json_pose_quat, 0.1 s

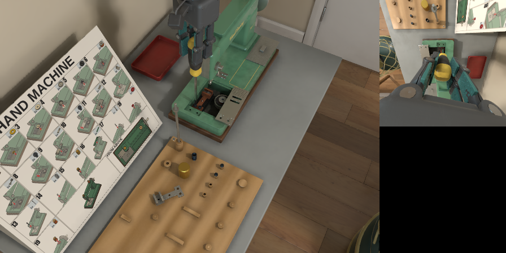R 903 9 238, -1 1 -100, 86 -51 -1, 28. Base. Camera 727 605 840, 17 -54 -82, -96 -29 -1
{"arm": {"position": [0.903, 0.009, 0.238], "rotation": [0.004, -0.869, -0.496, 0.001], "gripper": 0.028}, "base": [0.000, 0.000, 0.000]}

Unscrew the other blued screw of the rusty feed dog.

{"arm": {"position": [0.902, 0.009, 0.238], "rotation": [0.005, -0.955, -0.296, 0.000], "gripper": 0.000}}
